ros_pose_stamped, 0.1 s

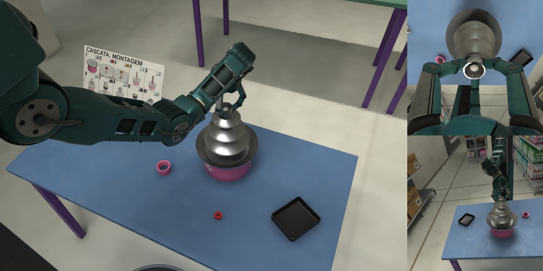R 588 -111 1031, 0 -2 -100, -50 -87 1, 36, tips 0 -28 151, 22 13 151, -23 13 151. Camera -120 -413 1781, 57 32 -75, 42 -91 -7
pose: {position: {x: 0.5882, y: -0.1111, z: 1.0306}, orientation: {x: 0.966, y: -0.259, z: 0.000, w: 0.008}}
gripper: {position: 0.0363}
thumb: {thumb_x: 0.0000, thumb_y: -0.0279, thumb_z: 0.1510}
index: {index_x: 0.0217, index_y: 0.0126, index_z: 0.1507}
middle: {middle_x: -0.0229, middle_y: 0.0132, middle_z: 0.1507}

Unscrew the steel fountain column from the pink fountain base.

pose: {position: {x: 0.5870, y: -0.1113, z: 1.0315}, orientation: {x: 1.000, y: -0.015, z: -0.002, w: 0.005}}
gripper: {position: 0.0216}
thumb: {thumb_x: 0.0000, thumb_y: -0.0026, thumb_z: 0.1384}
index: {index_x: -0.0081, index_y: -0.0043, index_z: 0.1318}
middle: {middle_x: 0.0074, middle_y: -0.0046, middle_z: 0.1310}
